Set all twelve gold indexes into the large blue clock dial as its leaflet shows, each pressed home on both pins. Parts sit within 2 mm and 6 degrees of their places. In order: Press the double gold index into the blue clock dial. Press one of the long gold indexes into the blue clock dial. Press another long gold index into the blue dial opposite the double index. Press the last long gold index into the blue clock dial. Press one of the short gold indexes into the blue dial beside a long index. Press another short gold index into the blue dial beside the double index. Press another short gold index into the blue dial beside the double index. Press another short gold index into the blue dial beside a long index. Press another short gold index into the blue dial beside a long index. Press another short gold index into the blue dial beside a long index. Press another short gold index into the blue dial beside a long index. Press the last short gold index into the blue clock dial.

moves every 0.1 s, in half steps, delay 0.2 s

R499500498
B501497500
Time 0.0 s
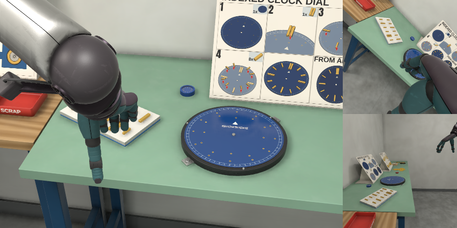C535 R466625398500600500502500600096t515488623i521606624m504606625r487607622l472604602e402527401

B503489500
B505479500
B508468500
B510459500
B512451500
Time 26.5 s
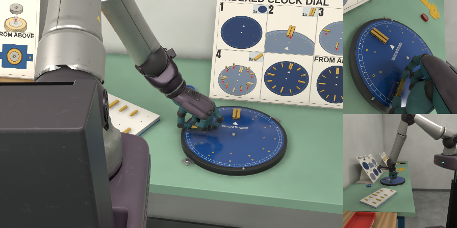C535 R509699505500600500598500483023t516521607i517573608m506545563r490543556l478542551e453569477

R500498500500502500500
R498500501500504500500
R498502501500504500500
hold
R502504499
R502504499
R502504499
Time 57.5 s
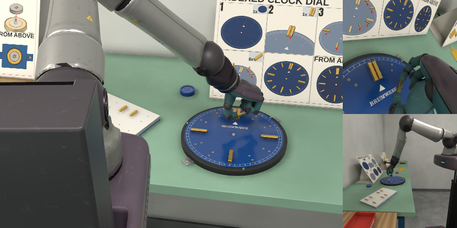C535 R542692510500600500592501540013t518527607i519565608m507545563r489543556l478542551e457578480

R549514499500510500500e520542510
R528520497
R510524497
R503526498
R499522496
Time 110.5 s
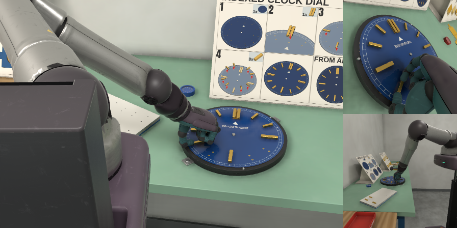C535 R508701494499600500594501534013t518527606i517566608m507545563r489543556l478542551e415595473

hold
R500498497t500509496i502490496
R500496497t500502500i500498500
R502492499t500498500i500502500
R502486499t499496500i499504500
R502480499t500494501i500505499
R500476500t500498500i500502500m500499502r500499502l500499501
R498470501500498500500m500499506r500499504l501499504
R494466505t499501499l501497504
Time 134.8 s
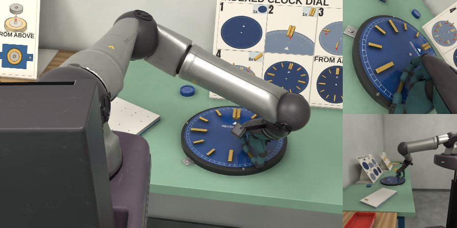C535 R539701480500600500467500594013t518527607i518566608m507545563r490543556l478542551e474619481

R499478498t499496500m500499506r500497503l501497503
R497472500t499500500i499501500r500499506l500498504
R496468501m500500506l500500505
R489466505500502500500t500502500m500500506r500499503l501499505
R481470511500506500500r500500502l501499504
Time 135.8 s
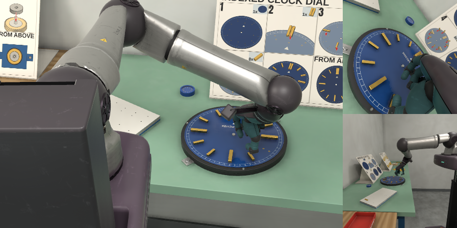C535 R533692484500600500472500596019t517523607i517571608m507544574r490540564l479539559e466612483

R367498586500536500500e336454481
R360498589500538500500e327448465
R355498593500538500500e333446450
R356498594500540500500e347444438
R360500596500540500500
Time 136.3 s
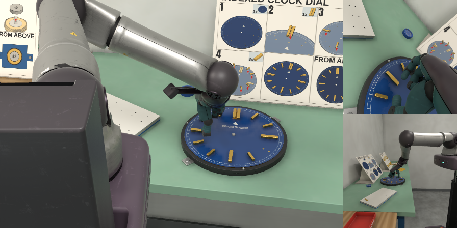C535 R508691501500600500495500600019t517523607i517571608m507544574r490540566l479539560e435602482

R362500600502540499500
R361500598502538499500
R360502596499538498500
R362502595499540498500
R375498590500536497500
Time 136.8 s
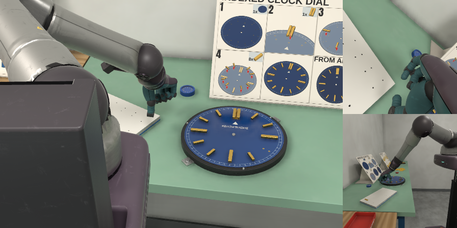C535 R474692524499600500527500596019t517523607i517571608m507544574r490540566l479539560e405587466

R395496576503530498500
R412492566504524499500e627410536
R420490560504522499500e625442540
R422492556502522499500
R428500547500520500500
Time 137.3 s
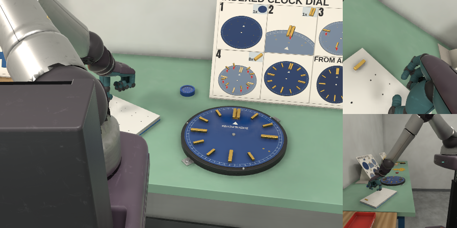C535 R449693542500600500549500587019t517523607i517571608m507544574r490540566l479539560e421568469

R441514535498516501500
R460522524498512501500
R479526512
R491524504
R498520501
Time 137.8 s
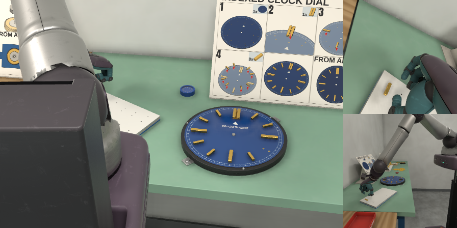C535 R436695551500600500560500580019t517523607i517571608m507544574r490540566l479539560e428573474

R502514499
hold
R503502498
hold
hold
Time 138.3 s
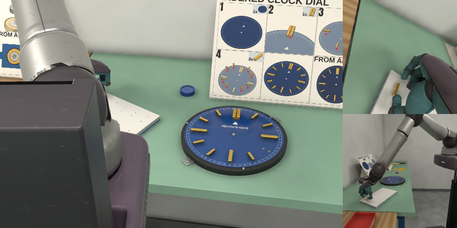C535 R435698552500600500560500580019t517523607i517571608m507544574r490540566l479539560e428576475

hold
hold
R503498498
hold
R503498498
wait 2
R502504496
R502512496
R500518497
R500518497
R500514497
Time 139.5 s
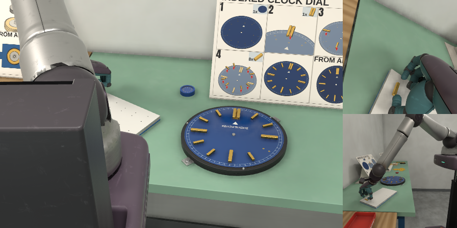C535 R436699551500600500560500580019t517523607i517571608m507544574r490540566l479539560e428576475

R500510497t500505500i500495500
hold
hold
Rt500498499i500498500
Rt500503498i501495498m500500499l500500499
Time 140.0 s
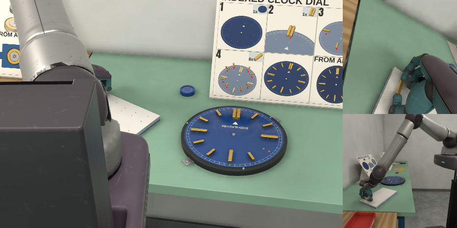C535 R435702551500600500560500580014t517527607i517568608m507544574r490540566l479539560e427579475

Rt501509496i502489495m500500497r500500497l501500497
Rt501515495i502486494
Rm500500497r500500497l501501497
Rt502515494i503485494m500500497r500500497l501500497
R503498498m500500497l500500498
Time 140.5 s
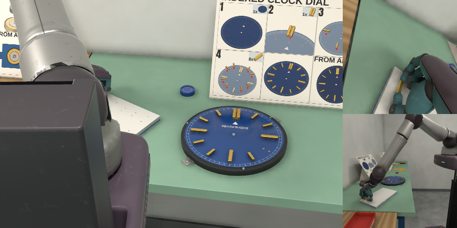C535 R435702551500600500560500580013t517527606i517566607m507544571r491540563l479539557e427579476

R503494498i503485493m500500497r500500497l500500498
R500490497m500500497r499500497l500500498
R500482497
R503464498t501515493m500500497r500501498l500501498e500474490
R506450495e505462486
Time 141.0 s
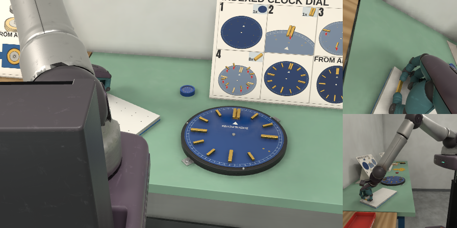C535 R435702551500600500560500580012t518527607i518566608m507544567r491540559l479539554e427578475

R516448491500496500500e509456486
R525458484500490500500m500501498r499501499l500501499e512458486
R546472474500484500500
R560484467500478500500
R563492464500478500500r500502499l500501500
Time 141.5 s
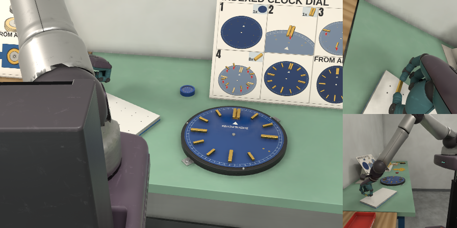C535 R437693550500600500559500581013t518527607i518566608m507544563r490541557l479541552e428571473

R559498465500478500500
R554504466500480500500
R551502465498482501500
R561498461500478500500e393586471
R592494450500468500500e433590489
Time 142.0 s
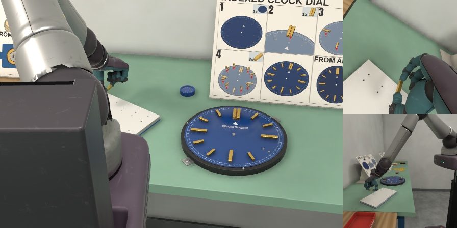C535 R451692543500600500544500590013t518527607i518566608m507545562r490543556l478542551e414573467

R624494435503456500500e479592515
R641494425503446500500e526582540
R645494420503444500500
R646496419503444500500
R648496418501444502500
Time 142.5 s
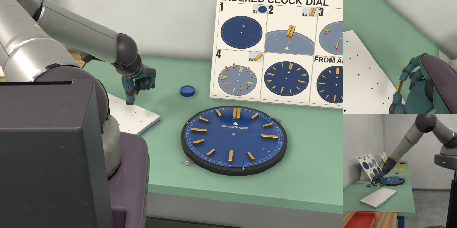C535 R470692532500600499521501598013t518527607i518566608m507545562r490543556l478542551e407588468

R648496415501444502500e650550564
R648498411498442501500e657552554
R648502411498444501500e670554540
R646502412500444503500
R644502416500444503500e672552509
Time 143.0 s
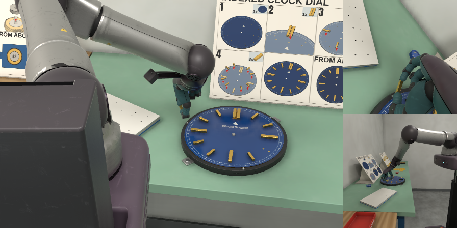C535 R501691515501600500478500598013t518527607i518566608m507545562r490543556l478542551e433599481

R639498419501446502500e666550494
R628500425500450500500e652546481
R614502432500456500500e636538473
R594498442498464501500
R575500453498470501500e595508471
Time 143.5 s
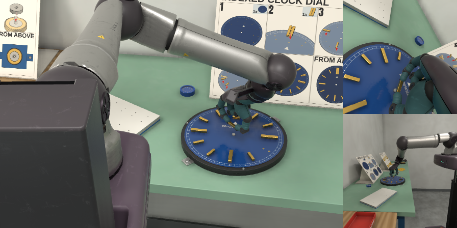C535 R532691497501600501441500581013t518527607i518566608m507545562r490543556l478542551e470610483

R554502466500478500500e571494476
R535508477502486499500
R519516486502492499500
R509524491
R502528496
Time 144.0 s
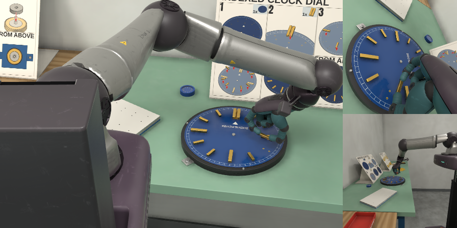C535 R549692487500600500425500566013t518527607i518566608m507545562r490543556l478542551e490612477

R499526498
R498522497
R498516497
hold
hold
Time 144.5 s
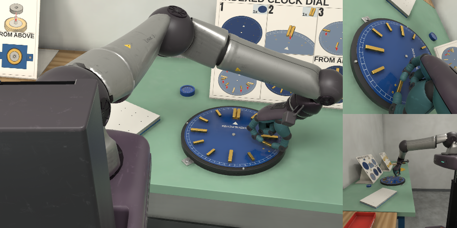C535 R549698487500600500424500565013t518527607i518566608m507545562r490543556l478542551e492615476

hold
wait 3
R494498499
hold
hold
hold
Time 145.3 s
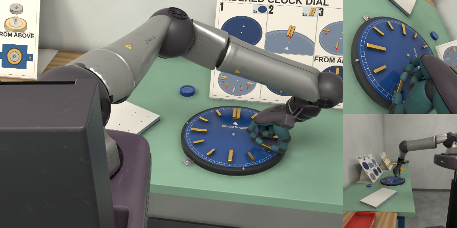C535 R549699487500600501424500565013t518527607i518566608m507545562r490543556l478542551e492615476

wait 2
R499500498500502500500
R500502500500504500500
R500504497
R500504497
R499504498
R499506498
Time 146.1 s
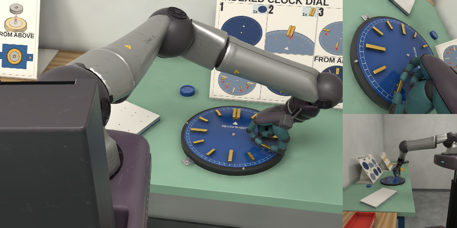C535 R549699487500600500425500566013t518527607i518566608m507545562r490543556l478542551e491615476

R499506498
R498506497
R498506497
R498508497
hold
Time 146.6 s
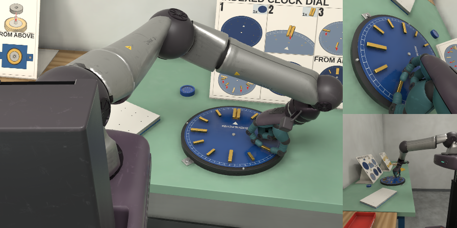C535 R549701487500600501425500566013t518527607i518566608m507545562r490543556l478542551e492616476

R499498498
Rt502515494
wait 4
R498496497t501508497i501492497
R498494497t500500499i500499500
R498492497t500498500i500502500
R497486500t500495501i500504500
R497480500t499494502i499506500m500499503r500499502l500499501
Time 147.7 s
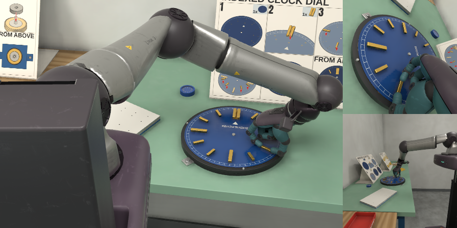C535 R549701487500600500425500566013t518527606i518566608m507545562r490543556l478542551e492615476

R497470500t499495500i499506500m500499507r500497503l501498505
R495456494t498492500i498509500m500498507r500498506l500499503
R492442486m500499507r500499504l501499505
R481428474m499500505l501499504e481444511
R471420464r500500502
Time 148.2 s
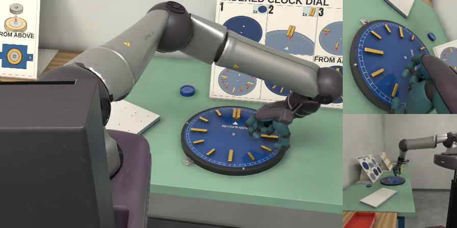C535 R548695486500600501425500566027t516517607i517576608m507543569r490540561l478540555e491612477

R462420458m500501502r500500502l500499502e479400505
R460426458r500500502e488388497
R463438463r500500502l500500501e488404494
R469452468r500500502e485428493
R480470480r500500502e489458495
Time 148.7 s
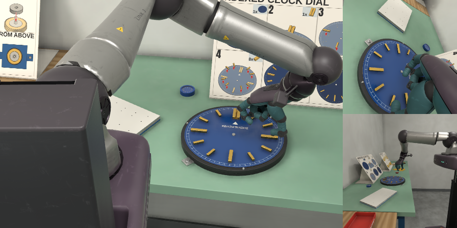C535 R542679479500600501425500566031t516515608i516579608m506544574r490540564l478539559e487595478

Re498480497
R496494495
hold
hold
hold
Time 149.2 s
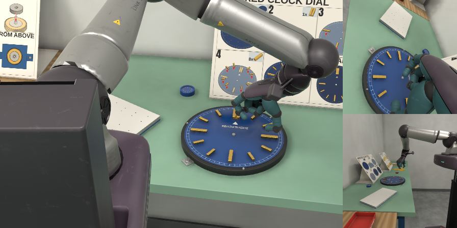C535 R539674476500600501425500566031t516515608i516579608m506544574r490540566l479539559e485586477

hold
hold
hold
hold
hold
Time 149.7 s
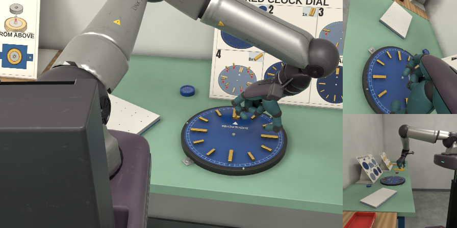C535 R539674476500600500425500566031t516515608i516579608m506544574r490540566l479539559e485586477

hold
hold
hold
hold
hold
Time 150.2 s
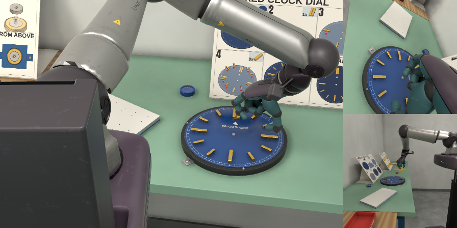C535 R539674476500600500425500566031t516515608i516579608m506544574r490540566l479539559e485586477

done
